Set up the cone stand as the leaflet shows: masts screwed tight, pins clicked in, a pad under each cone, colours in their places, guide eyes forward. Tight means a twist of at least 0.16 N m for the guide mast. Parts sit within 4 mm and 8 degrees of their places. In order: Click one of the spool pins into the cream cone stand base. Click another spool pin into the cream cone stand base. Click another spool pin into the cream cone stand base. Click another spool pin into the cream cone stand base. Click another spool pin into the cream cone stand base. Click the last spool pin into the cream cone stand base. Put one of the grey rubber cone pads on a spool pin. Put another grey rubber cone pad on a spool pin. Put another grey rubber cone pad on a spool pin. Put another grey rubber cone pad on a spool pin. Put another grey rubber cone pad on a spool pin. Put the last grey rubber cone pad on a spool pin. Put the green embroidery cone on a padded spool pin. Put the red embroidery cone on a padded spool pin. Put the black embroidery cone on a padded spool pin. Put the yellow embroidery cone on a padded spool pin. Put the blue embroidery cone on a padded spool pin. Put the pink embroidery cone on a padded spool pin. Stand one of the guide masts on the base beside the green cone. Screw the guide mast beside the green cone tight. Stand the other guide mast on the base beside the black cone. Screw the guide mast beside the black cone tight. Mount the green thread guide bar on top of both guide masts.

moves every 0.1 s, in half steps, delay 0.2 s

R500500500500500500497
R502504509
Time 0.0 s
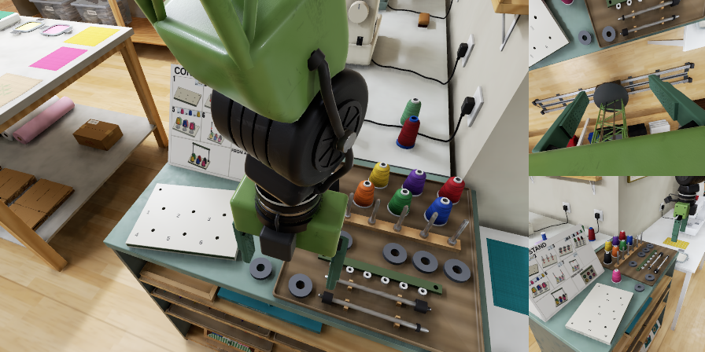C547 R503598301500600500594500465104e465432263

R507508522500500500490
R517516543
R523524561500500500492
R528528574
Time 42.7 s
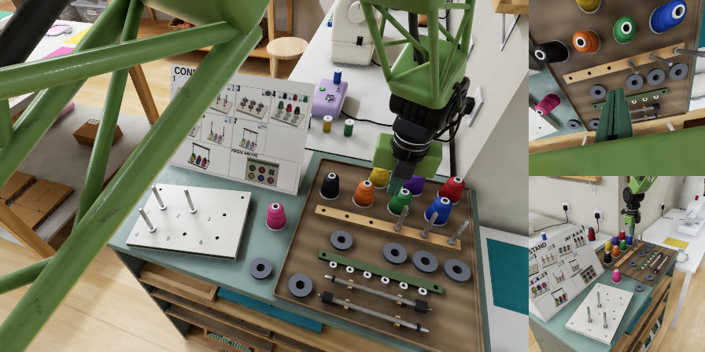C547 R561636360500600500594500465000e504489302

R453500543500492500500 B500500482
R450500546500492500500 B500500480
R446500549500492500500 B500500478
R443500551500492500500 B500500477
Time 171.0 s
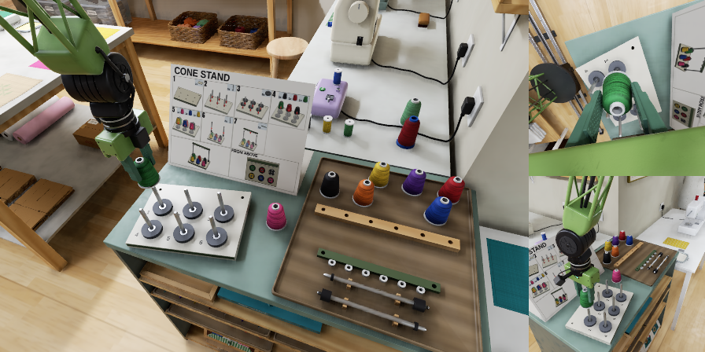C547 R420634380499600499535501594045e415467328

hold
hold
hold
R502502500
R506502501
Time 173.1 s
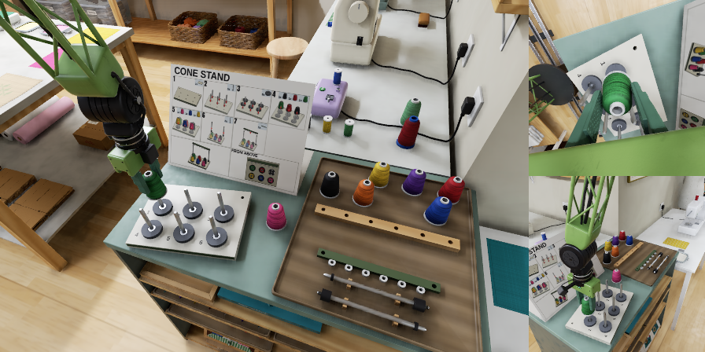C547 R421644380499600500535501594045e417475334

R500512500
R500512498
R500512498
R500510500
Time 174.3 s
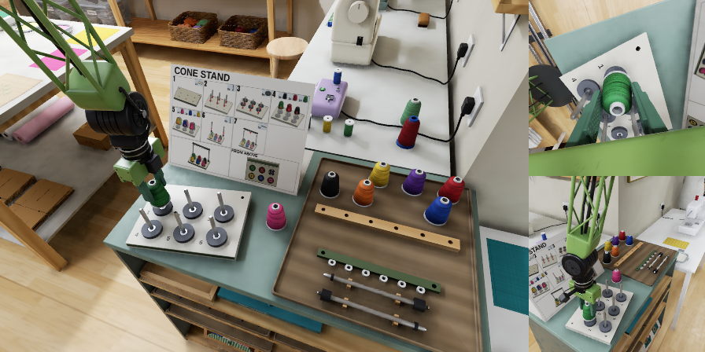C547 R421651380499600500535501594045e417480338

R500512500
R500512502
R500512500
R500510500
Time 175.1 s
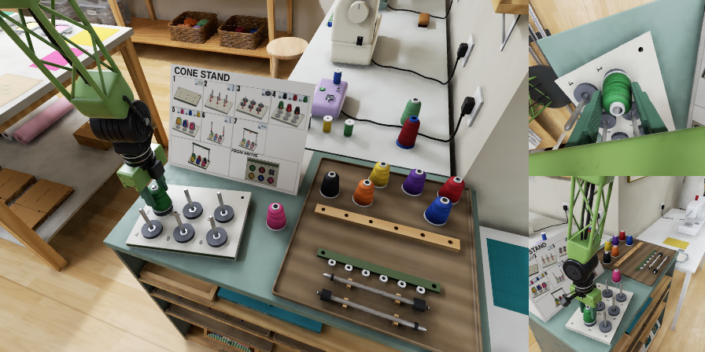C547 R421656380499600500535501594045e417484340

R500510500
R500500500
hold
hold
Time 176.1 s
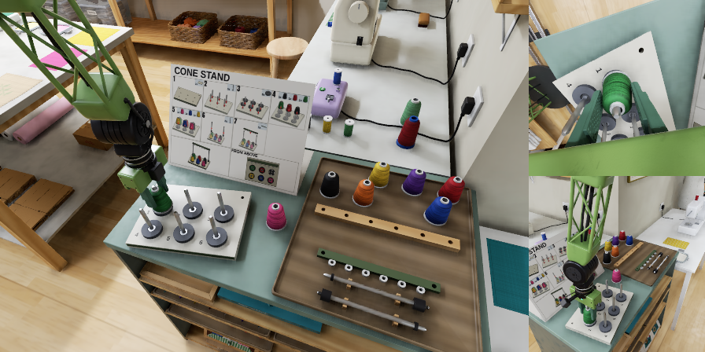C547 R421657380499600500535501594045e417485341

hold
hold
hold
R500488500
R500472500
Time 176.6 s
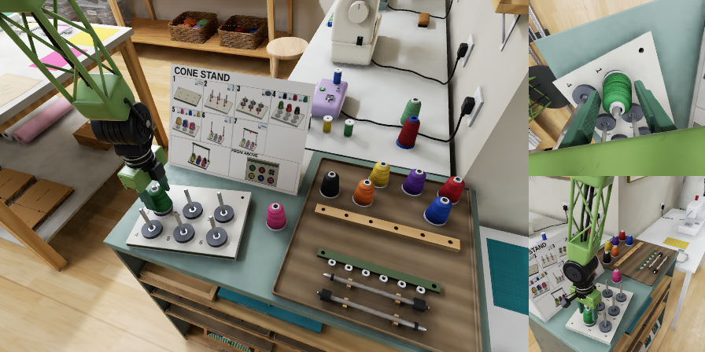C547 R421657380499600500535501594056e417485341

R500454500
R502442500
R502428500
R508422500
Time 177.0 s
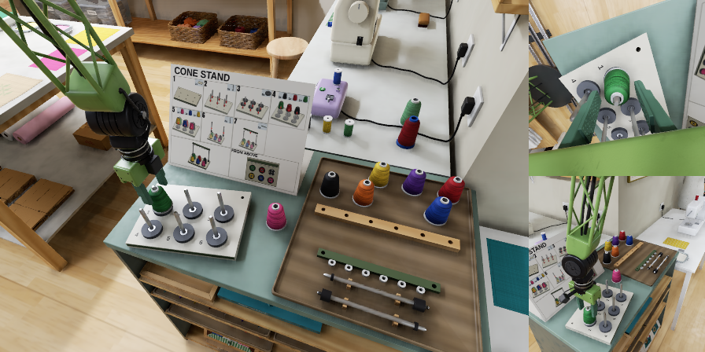C547 R421648380499600500535500594056e417478336

R531440499
R557466501
R579488504
R590500502
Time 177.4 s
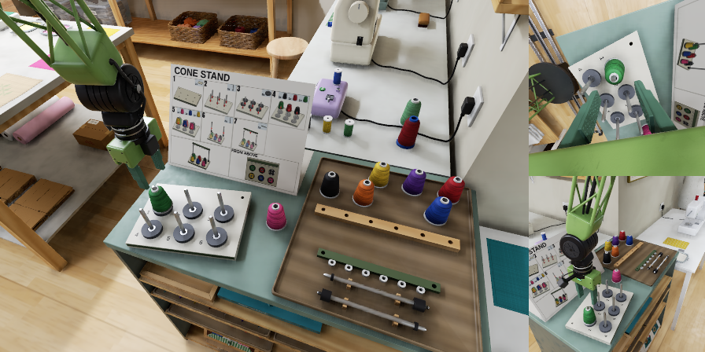C547 R428636380499600500535500594056e421469329

R598506504
R600504504500500500504
R598500504
R596498501
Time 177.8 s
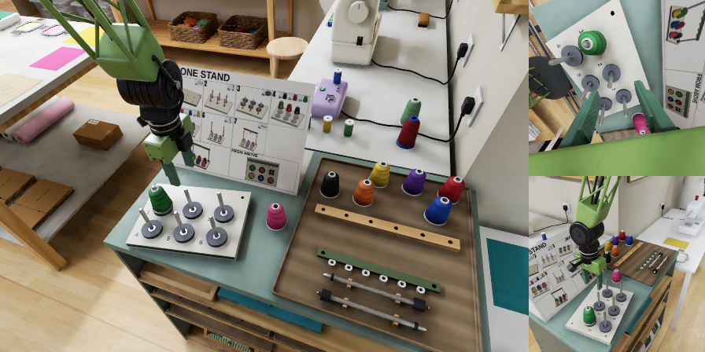C547 R448636381499600500535501594060e435471328

R596502501500500498500
R598502502
R598504500
R598504500500500500503
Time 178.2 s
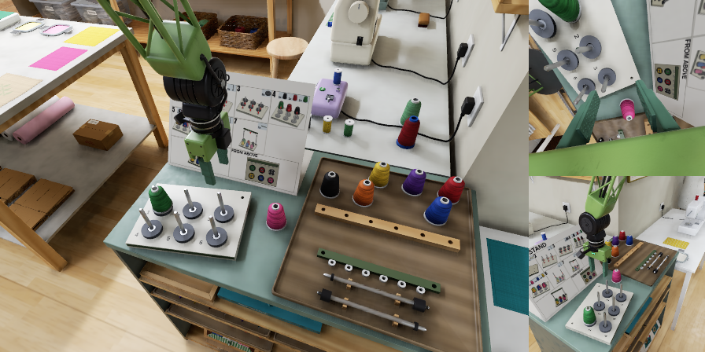C547 R471636382499600500535500594060e448473325

R596504501
R594502503500500500496
R594502503
R594504503
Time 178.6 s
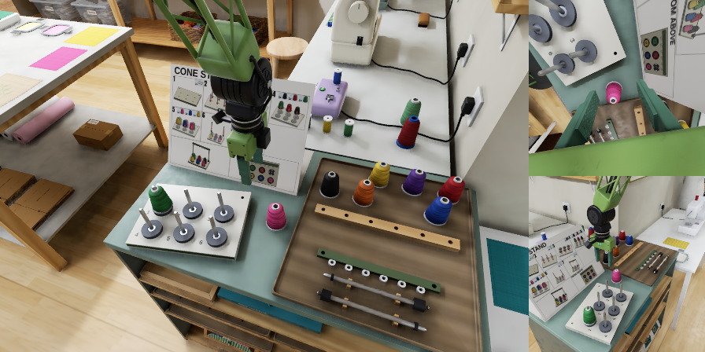C547 R492637382499600499535501594059e462478323

R596504501
R598502502
R600502500
R598504500
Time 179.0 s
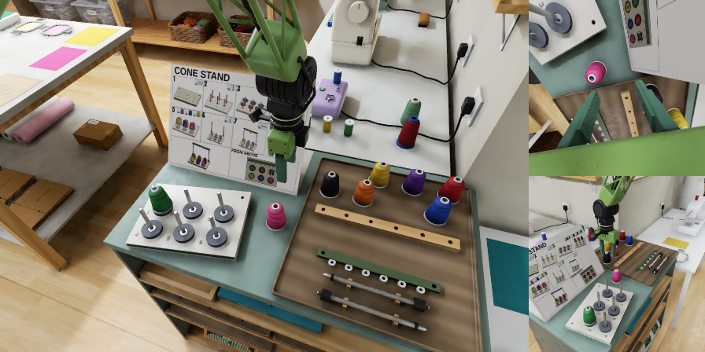C547 R510637382499600499535501594059e474483320

R596502501500500498504
R594502501
R594504503
R596502503
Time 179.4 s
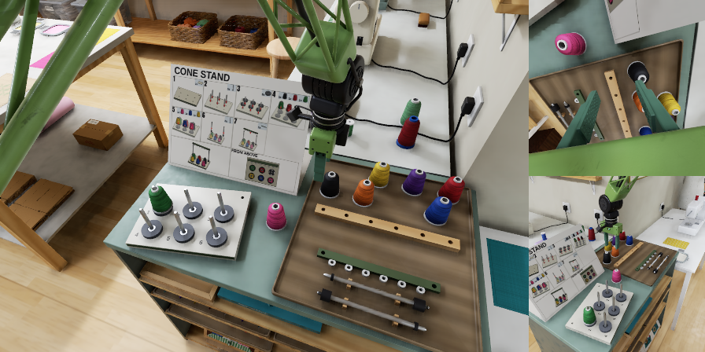C547 R530638382499600499534501594063e486490318

R598502502
R598502502
R596502501
R596502503502500500503
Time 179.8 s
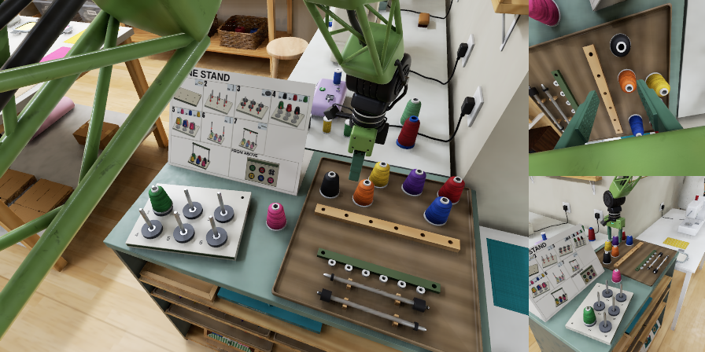C547 R554638383499600499535501594063e497498315

R594502501500500500503
R595502499500500498500
R594504501500500498497
R596504503
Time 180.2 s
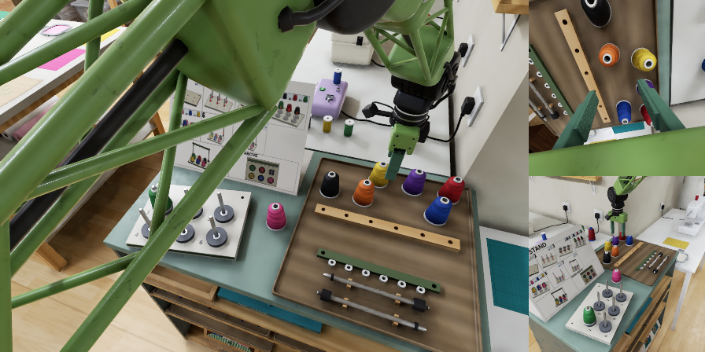C547 R574638383499600499534501594066e508509313

R598506502
R598506500
R598504500
R596508501
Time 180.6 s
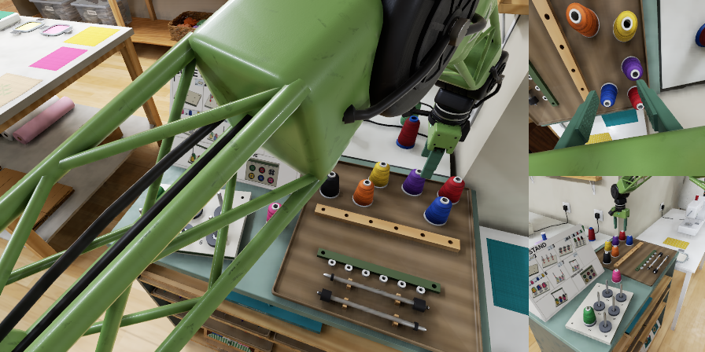C547 R592639383499600499534501594063e519525310

R582520502500500498504
R563536502
R534560502
R512578501502500500497
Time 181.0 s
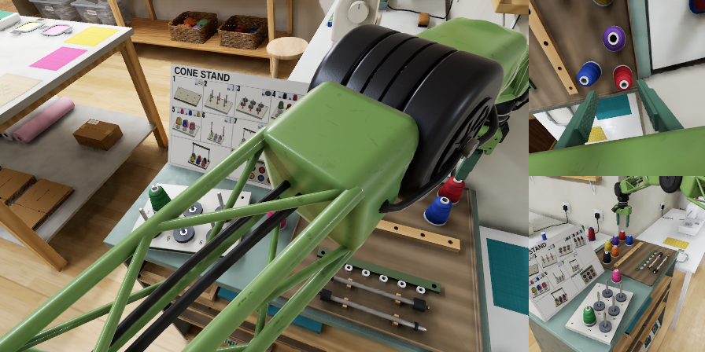C547 R610643383500600499534501594067e527548309

R500578502
R500566502
R500550502
R500534502
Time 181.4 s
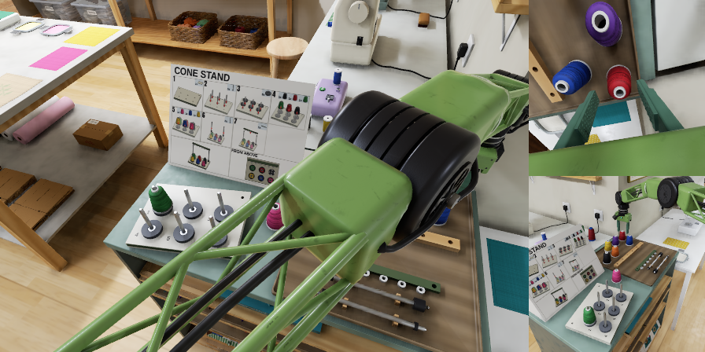C547 R611658384499600500534500594064e529562309

R500520502
hold
hold
hold
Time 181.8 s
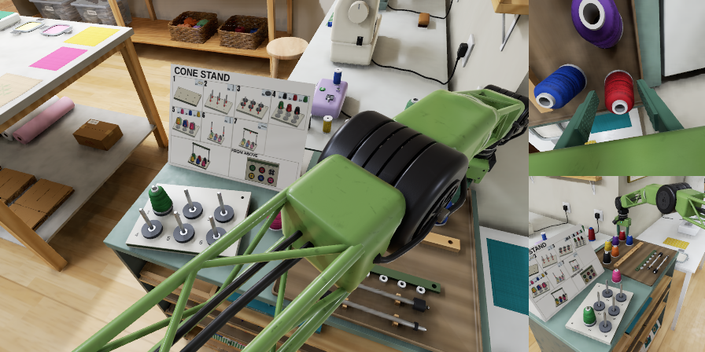C547 R611663384499600500534500594064e529566310

R502500502500500500490
R501500504500500500473
hold
R500500502
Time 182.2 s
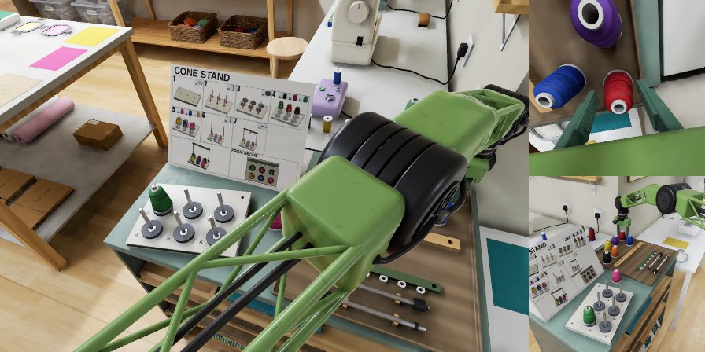C547 R611663385499600500534500594049e529567310

hold
hold
hold
R498500500500500500490
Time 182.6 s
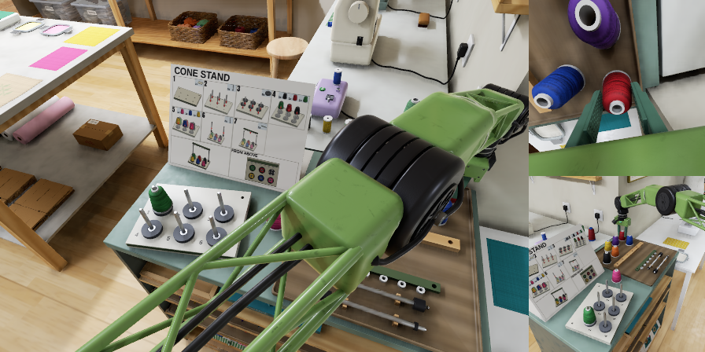C547 R611663385499600500534500594045e529567310

hold
R500500500
hold
hold
hold
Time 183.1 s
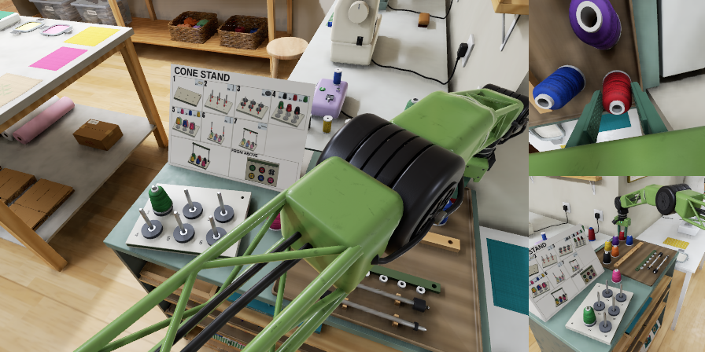C547 R611663385499600500534500594045e529567310

hold
R500488500
R500476500
R500458500
R500444500
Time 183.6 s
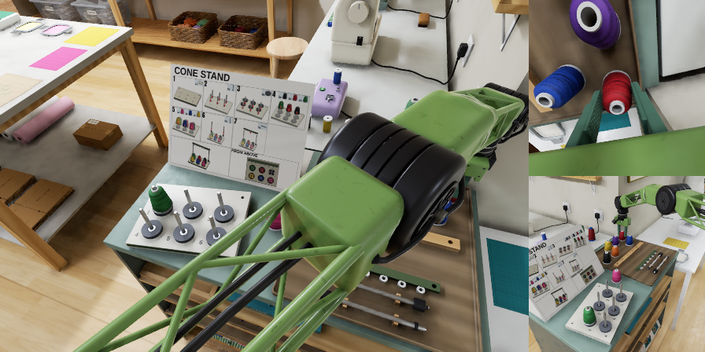C547 R611661385499600500534500594045e529565310

R500428500
R500418502
R498412500
R494414499
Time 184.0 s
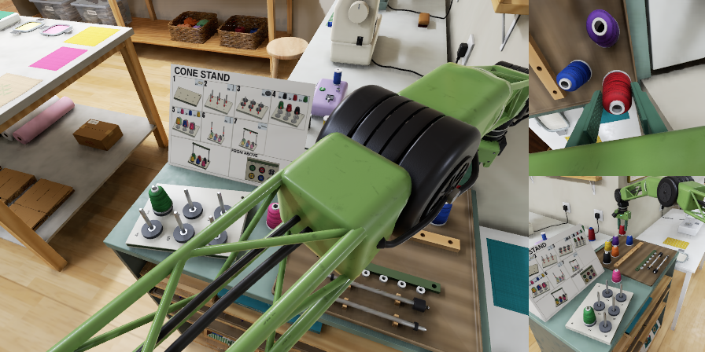C547 R611646385500600500534500594045e528555309

R484424498
R471440500
R449460499
R429476496
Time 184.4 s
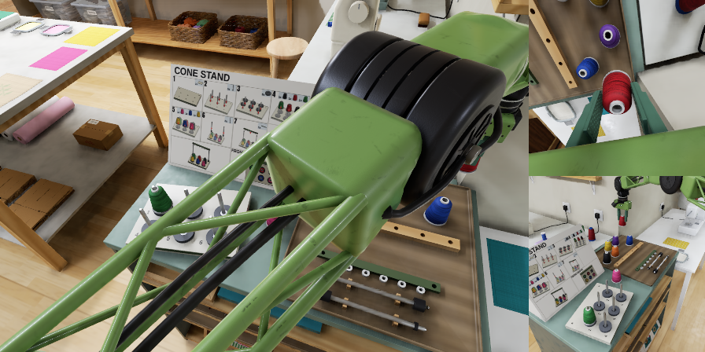C547 R608631385500600500534500594045e525539308

R417490495
R413498494
R409498494
R407496495
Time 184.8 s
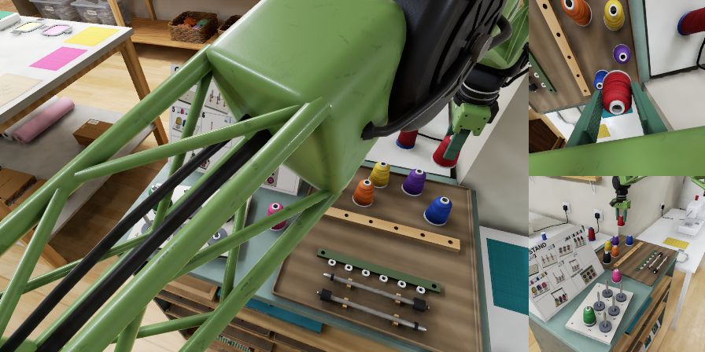C547 R592628384500600500534500594045e516518309

R409496496
R411496496
R409496496
R409496496
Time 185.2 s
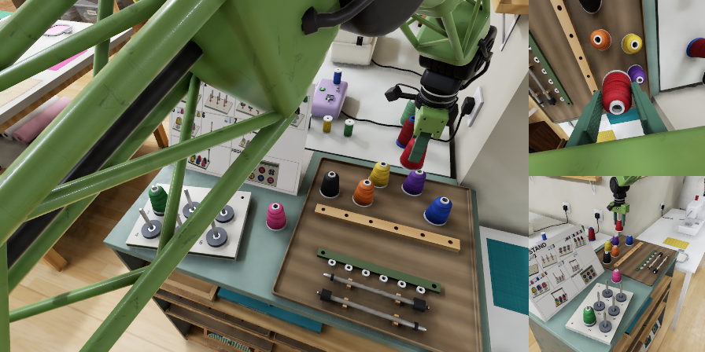C547 R570627382500600500534500594045e506502310

R409500496
R409502496
R411500496
R413496496
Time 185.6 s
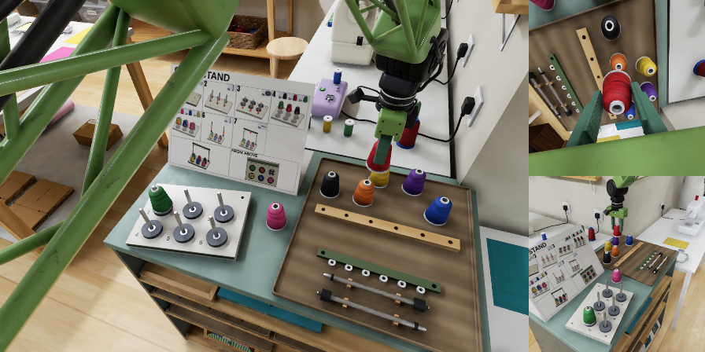C547 R552627382500600501534500594045e496491311

R413498496
R411500496
R411502496
R411500494
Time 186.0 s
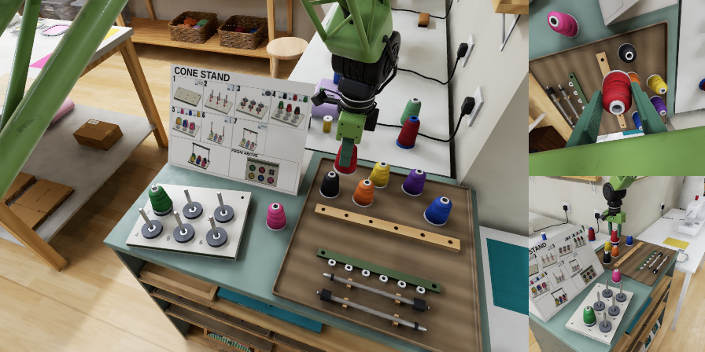C547 R533627381500600500534500594045e485483313

R411500494
R411498496
R410496498
R410496498
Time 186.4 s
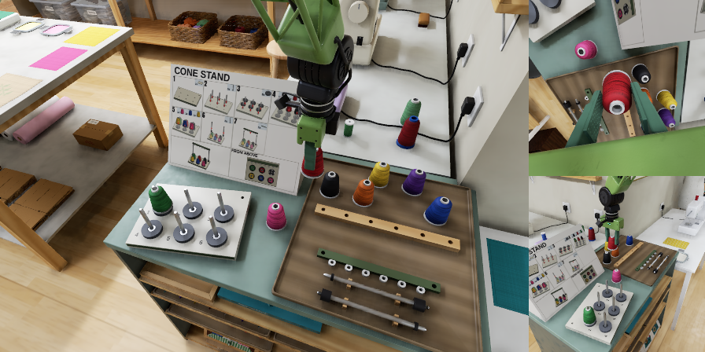C547 R512627380500600500534500594045e475476315

R411498496
R411502494
R411502494
R409500496
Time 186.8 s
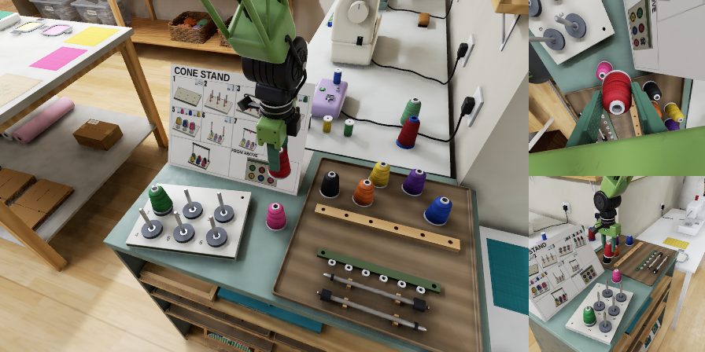C547 R493627379500600500534500594045e464471317

R409498496
R409500496
R411502496
R411502494
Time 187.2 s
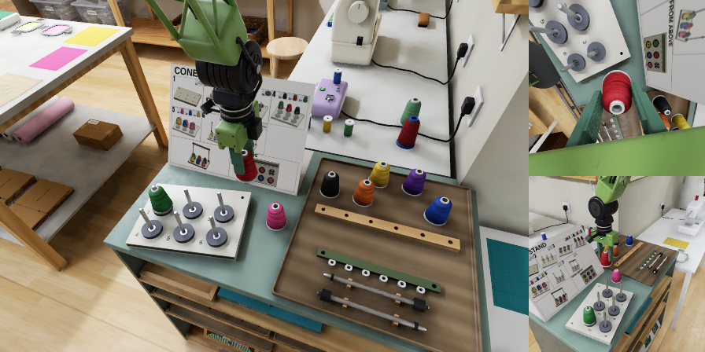C547 R476627378500600500534500594045e452467319

R409500494
R409500496
R411500494
R419502496
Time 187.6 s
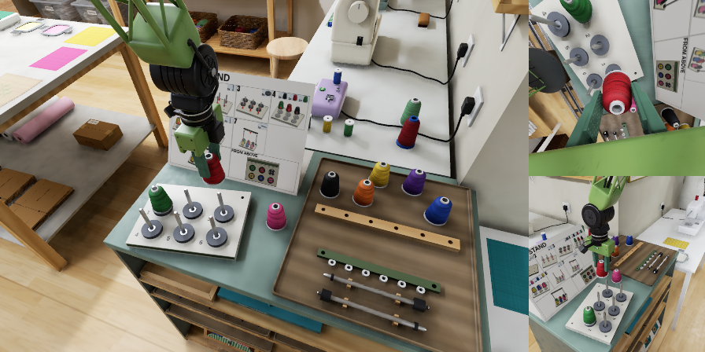C547 R456627377500600500534500594045e439464321

R441514497
R466528498
R486534499
R494528499
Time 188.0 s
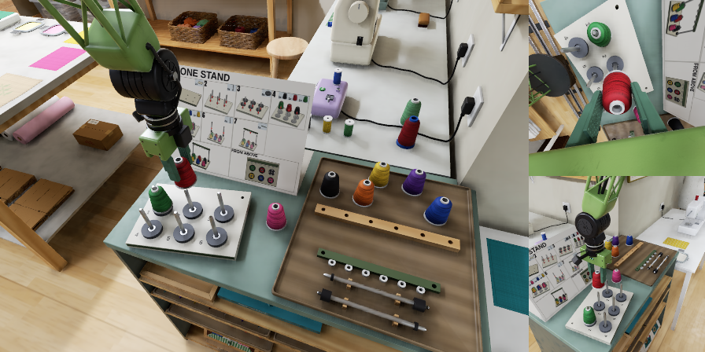C547 R443632376500600500534500594045e431465323

R498516500
hold
hold
hold
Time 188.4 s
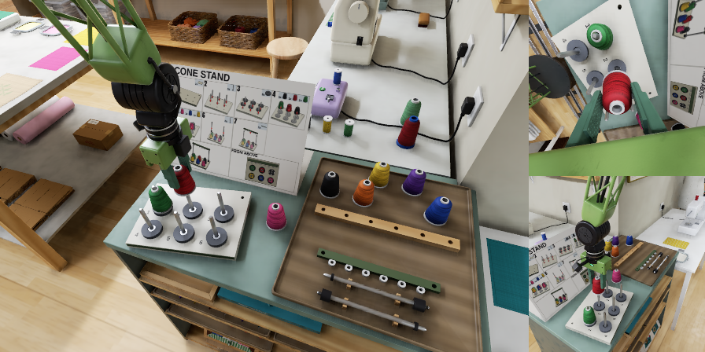C547 R443635376499600500534500594045e431467326

R500500502
R498502502
R496506501
R498508502
R500508502
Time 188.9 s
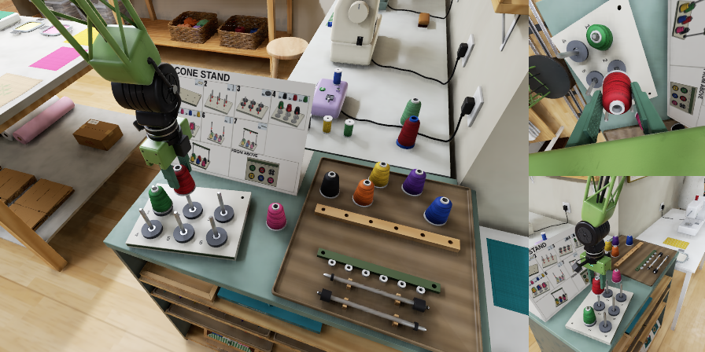C547 R442635376499600500534500594045e431468326

R500510500
R500512500
R500512500
R500512500
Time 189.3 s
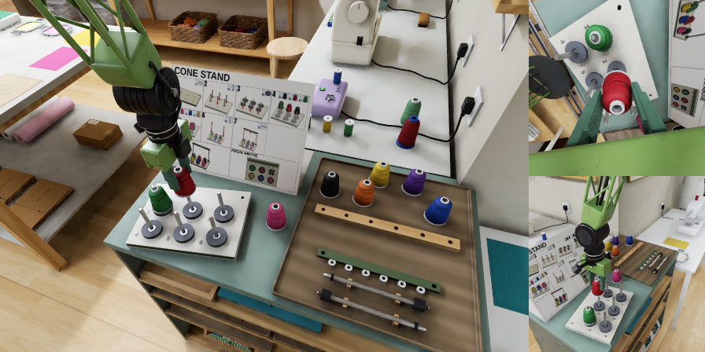C547 R442638377499600500534500594045e431470327

R500510500
R500510500
R500510500
R500510500
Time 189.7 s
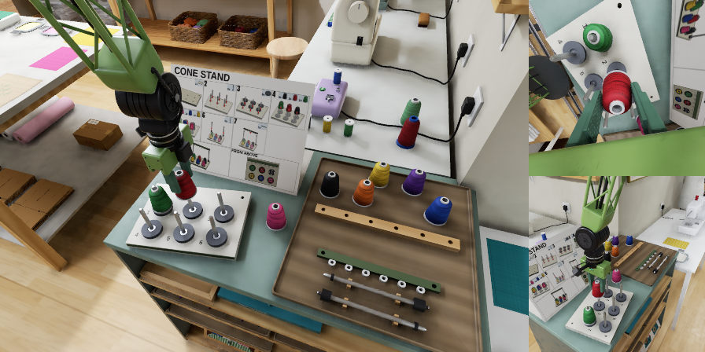C547 R442640376499600500534500594045e432471329

R500510500
R500510500
R500512500
R500512500
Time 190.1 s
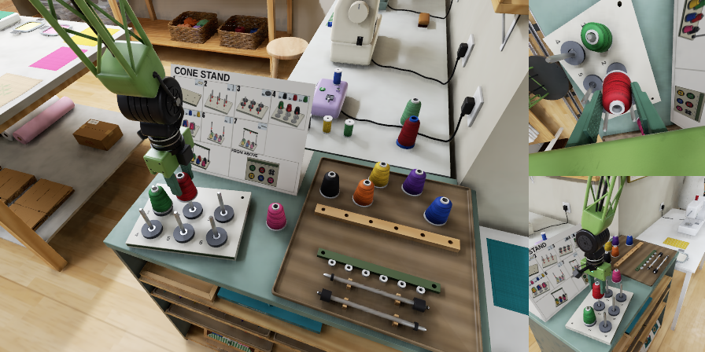C547 R442642377499600500534500594045e432473330

R500512500
R500512500
R500512502
R500510502
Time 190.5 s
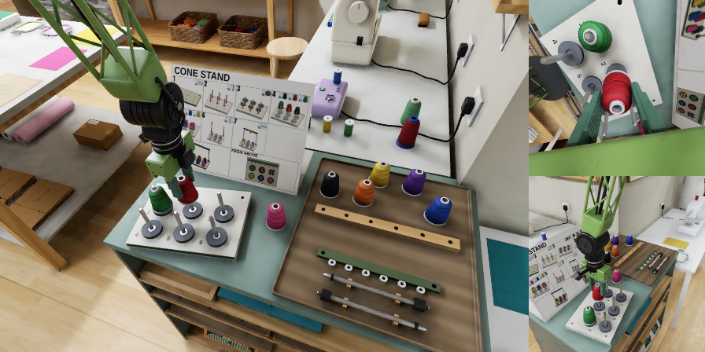C547 R442645377499600500534500594045e432475331

R500510500
R500512500
R500514500
R500512500
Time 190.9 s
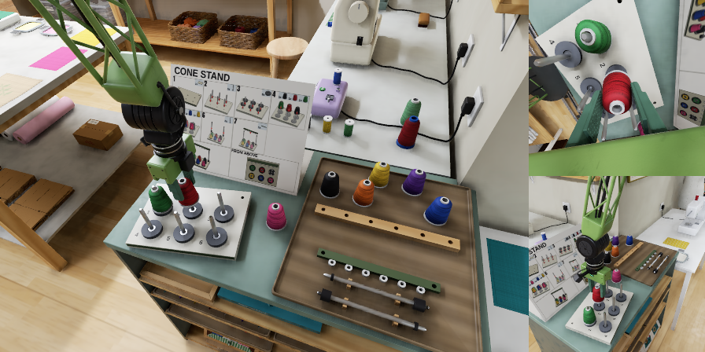C547 R442647377499600500534500594045e433477333

R500512498
R500512498
R500512500
R500510500
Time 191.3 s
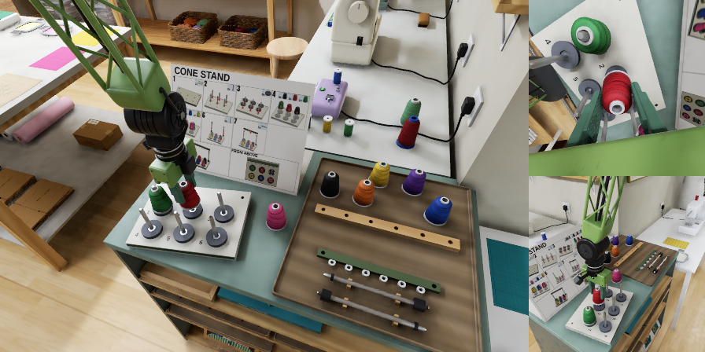C547 R442650377499600500534500594045e433479334

R500510500
R500512500
R500512500
R500512500
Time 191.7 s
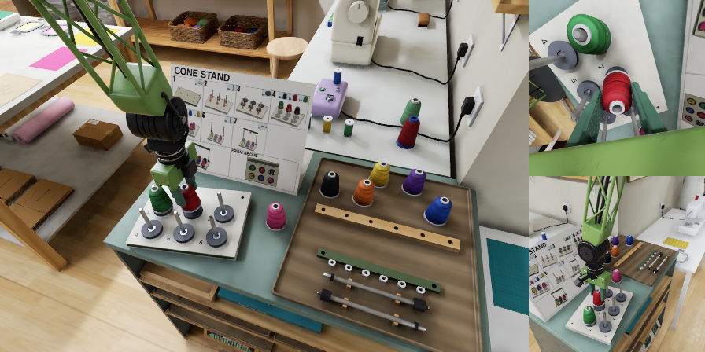C547 R442652377499600500534500594045e433481335

R498512500
R498512500
R500512500
R500510500
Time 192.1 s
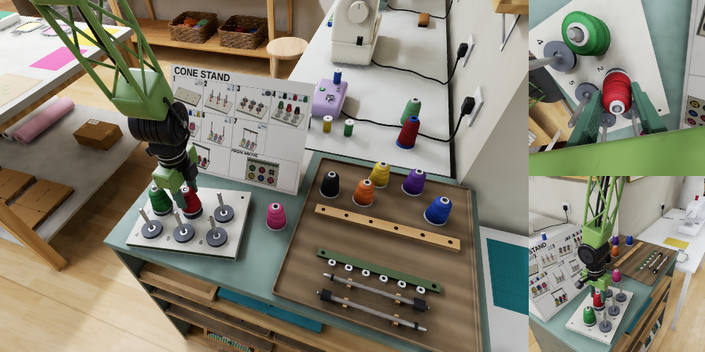C547 R442655377499600500534500594045e433483337

R500510500
R500510500
R500512500
R500500500
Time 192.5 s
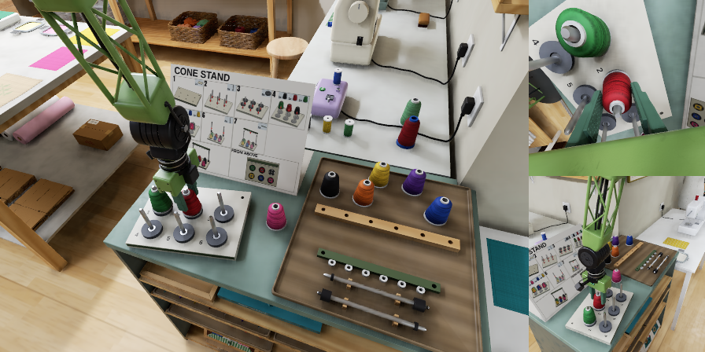C547 R442657377499600500534500594045e434485338

hold
hold
hold
hold
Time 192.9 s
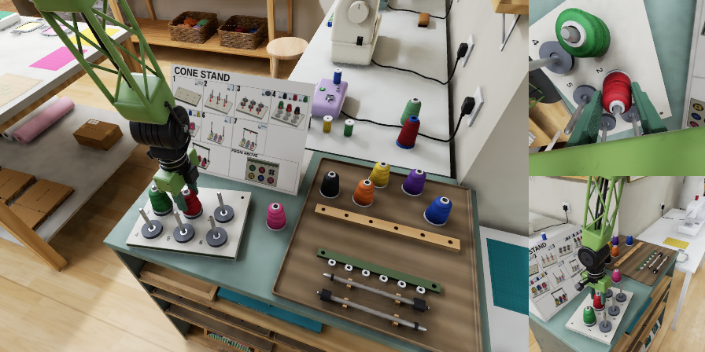C547 R442657377499600500534500594045e434485338

hold
R500500500500500500515
R500500500500500500511
hold
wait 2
